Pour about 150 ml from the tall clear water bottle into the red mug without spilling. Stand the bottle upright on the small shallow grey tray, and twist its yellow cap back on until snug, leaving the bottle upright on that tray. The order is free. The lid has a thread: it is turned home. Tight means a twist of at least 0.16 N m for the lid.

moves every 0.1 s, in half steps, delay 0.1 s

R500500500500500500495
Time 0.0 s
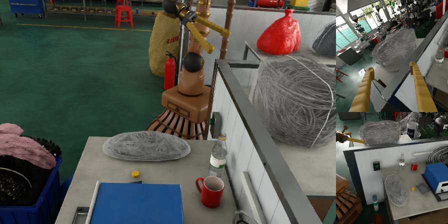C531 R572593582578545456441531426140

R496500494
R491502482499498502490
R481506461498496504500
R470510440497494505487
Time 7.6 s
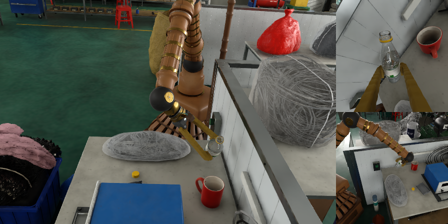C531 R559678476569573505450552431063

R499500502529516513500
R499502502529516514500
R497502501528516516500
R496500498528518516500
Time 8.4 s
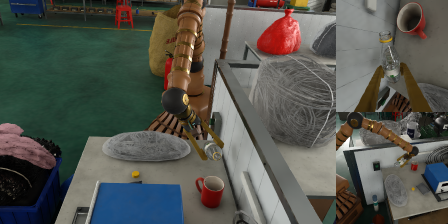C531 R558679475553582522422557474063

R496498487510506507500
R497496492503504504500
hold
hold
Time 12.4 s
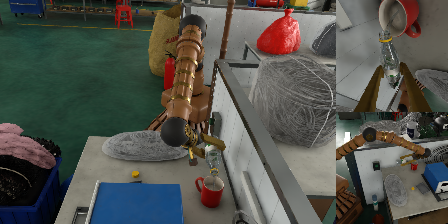C531 R557674471553564556421560506063

hold
R498504499493500501500
R499512497486500502500
R498518495479500503500
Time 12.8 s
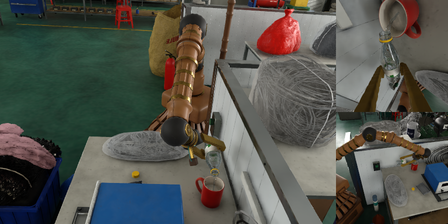C531 R557675471553566554420561504063

R498520495473500504500
R499514497473500504500
R500508500479500503500
R500502500487500503500
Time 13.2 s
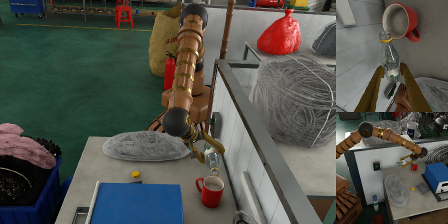C531 R557680470552575542420559493063

hold
hold
hold
hold
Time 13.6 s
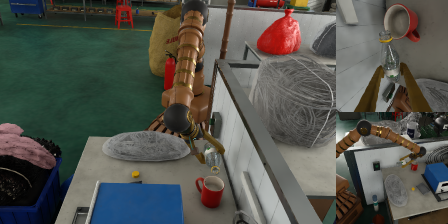C531 R557680470551577539419558491063

hold
hold
hold
hold
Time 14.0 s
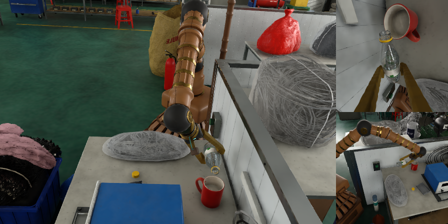C531 R557680470551577539419558491063

hold
hold
hold
hold
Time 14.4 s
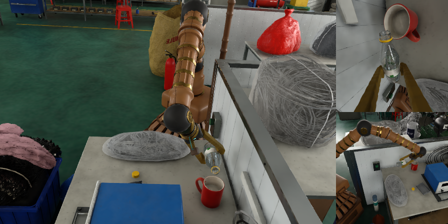C531 R557680470551577539419558491063

hold
hold
R500498500498500499500
R501498503494500499500
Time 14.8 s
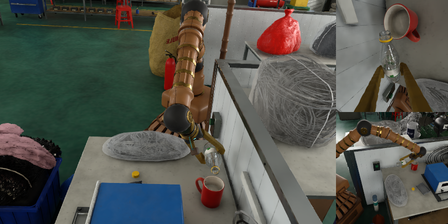C531 R557680470551577539419558491063

R501496507487502500500
R499490511477502502500
R495484511470500503500
R482472491468500497500
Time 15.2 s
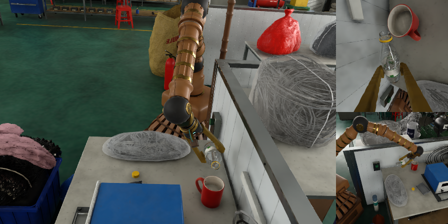C531 R557679471551581529419557484063

R471464465469502491500
R460462451468502488500
R455464448465502489500
R448466447464504491500
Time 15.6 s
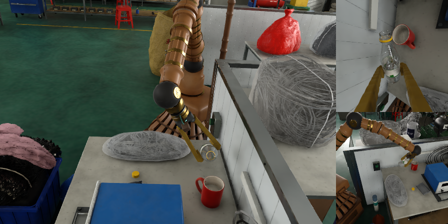C531 R550672464557582508423556471063

R444466447465504494500
R437464448463506497500
R433464451462508499500
R426466451464508500500
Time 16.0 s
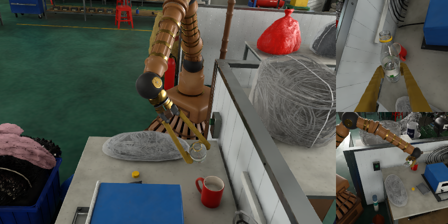C531 R538665452560578484424550458063

R419468452463508502500
R413468454464508504500
R406472459465510507500
R402478464466512510500
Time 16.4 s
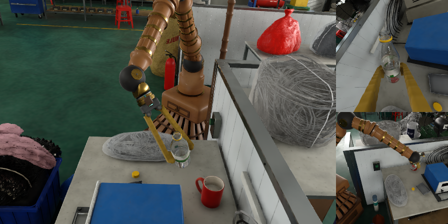C531 R519658441558572460421536451063

R397484468470512512500
R397494473471514512500
R396506479473514513500
R397522486477514515500
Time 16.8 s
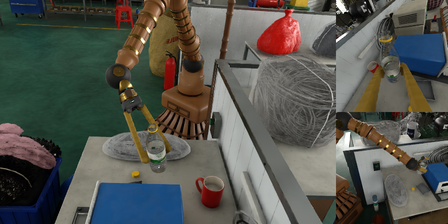C531 R497656435548564440414518452063

R405540492483514516500
R420560498487512513500
R441574502492510512500
R462572503495508509500
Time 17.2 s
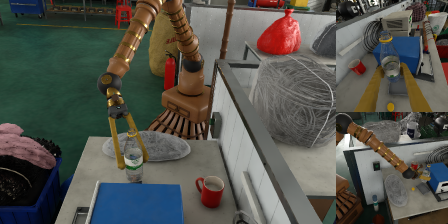C531 R478667433536560429409504458063

R479560505
R493544505499502502500
R498524504
R499510502
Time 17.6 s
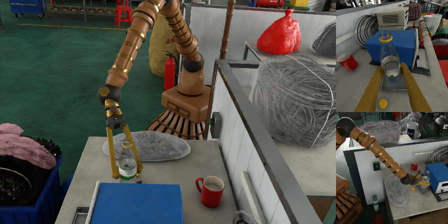C531 R473678434532560426408500460063

R499502502502500501500
hold
hold
R500508500
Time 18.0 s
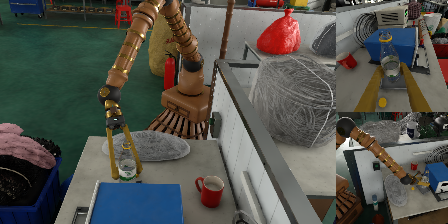C531 R473679434531561427408500460063

R500518500498500499500
R500524500
R500524500
R500522500
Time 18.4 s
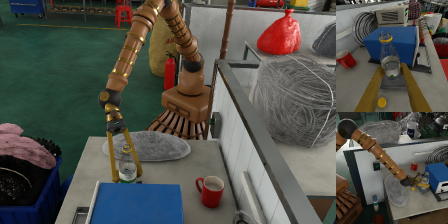C531 R473684434532560426408500461063

R502518501
R500514500
R500510500
hold
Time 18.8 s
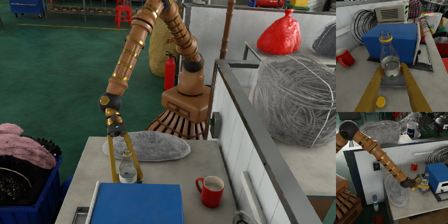C531 R473688434532560426408500460063

hold
R500502500500500500527
hold
hold
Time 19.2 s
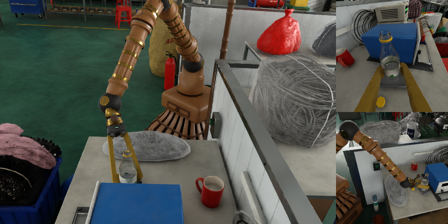C531 R473688434532560426408500461063

hold
hold
hold
hold
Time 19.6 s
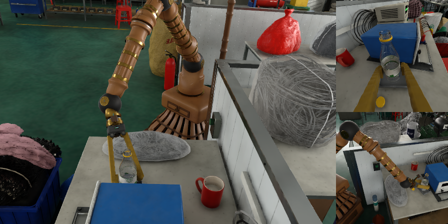C531 R473688434532560426408500461076

hold
hold
hold
hold
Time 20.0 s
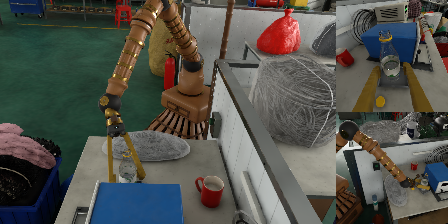C531 R473688434532560426408500461090

hold
R496492512
R491480522
R483456534500498500500
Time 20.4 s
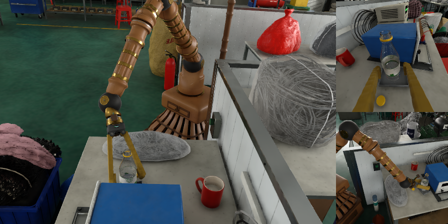C531 R473687436532560426408500461090

R479434546499496502500
R481418551499490506500
R489410553498482513500
R503416551496472521500
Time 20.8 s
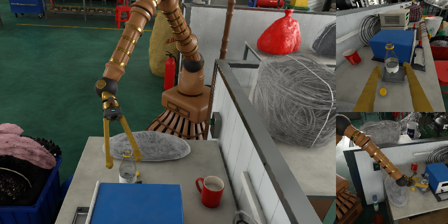C531 R469672446533560427410496456090

R516428548497462528500
R523450539497456532500
R527466531496454534500
R528482525496452534500
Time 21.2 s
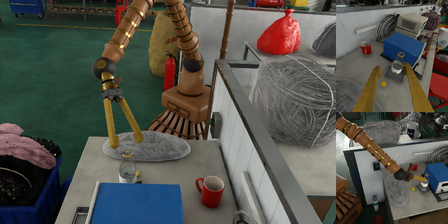C531 R472658456539565435430476433090

R528490521497452532500
R525498517497452532500
R523502516497452532500
R521508513496452530500
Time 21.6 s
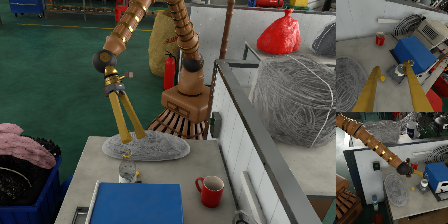C531 R478657460542574448466459415090

R519510512496452530500
R514512512498452530500
R512512511498452530500
R510518507499452529500
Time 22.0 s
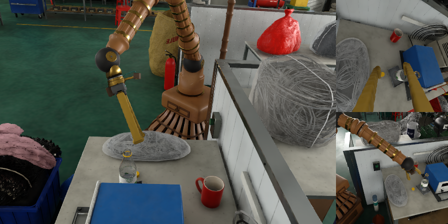C531 R482659463541583461509454412090

R506518505500452527495
R504518506500452527500
R502518505500450527490
R499520502500450527500
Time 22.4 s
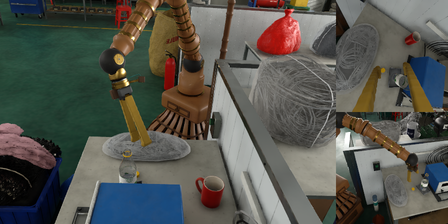C531 R483663464534590474550459424087

R497520501500450527491
R496522498501450525500
R491524495503450526493
R489526495505450525500
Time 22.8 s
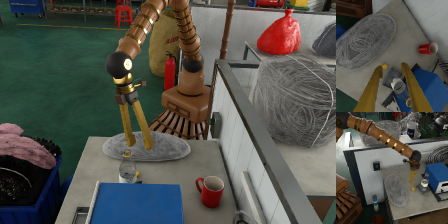C531 R482668464524596486582472451073

R490526493503450524490
R487534491503450524500
R488540487506450523488
R488554487507456521500
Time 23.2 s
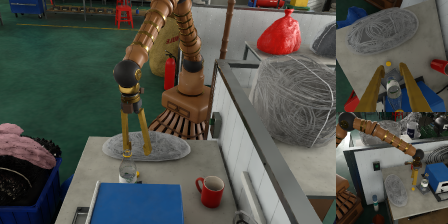C531 R479675462510599495599490486059

R489564490505464516500
R496552494502478510500
R498534499
R499516502
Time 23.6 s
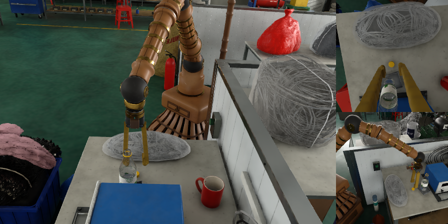C531 R478687460501600500600499509052

hold
hold
hold
hold
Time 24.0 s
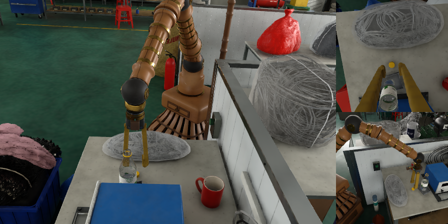C531 R478688460500600500600500509052

R500508500
R499520502
R499534502
R498540499
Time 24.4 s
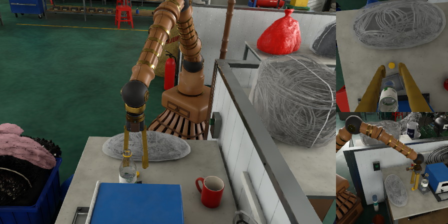C531 R478691461500600500600500509052

R498540499
R499534502
R500528500
R500522500
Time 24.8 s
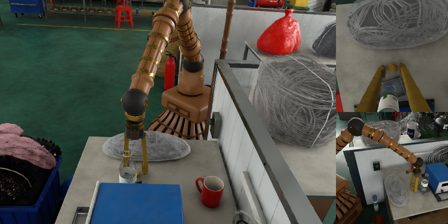C531 R477700461500600500600500509052

R500516500
R500512500
hold
hold
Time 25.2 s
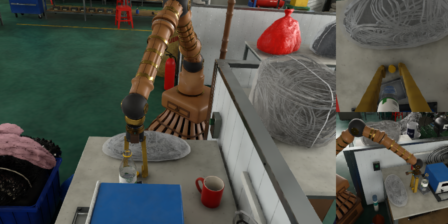C531 R477703461500600500600500509052

R500502500500500500466
hold
hold
hold
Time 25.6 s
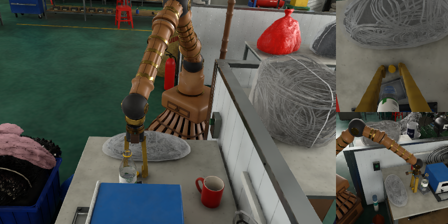C531 R477703461500600500600500509052

hold
hold
R504502502
hold
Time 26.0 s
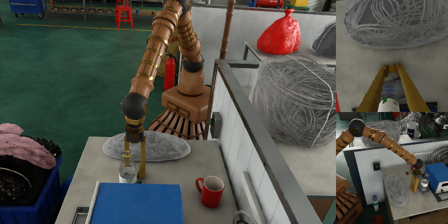C531 R477703460500600500600500509031

hold
hold
hold
hold
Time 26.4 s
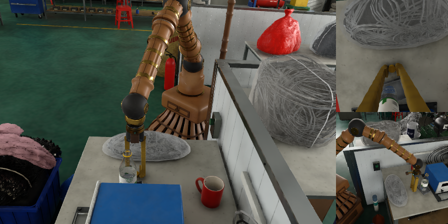C531 R477703461500600500600500509030

R500490500
R500472500
R498442495500498500500
R495416488502496501500
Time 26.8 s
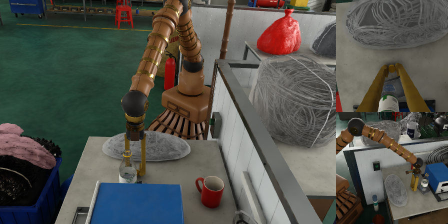C531 R477699460500600500600500509030

R495400484502494501500
R496396485500490500500
R496392485500484500500
R496390485500476500500
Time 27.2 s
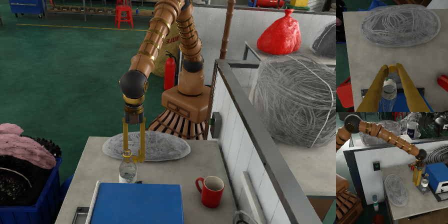C531 R476677457500600500599500515030

R496394485501466498500
R497396483501458498500
R497408483500450500500
R496424485500446500500
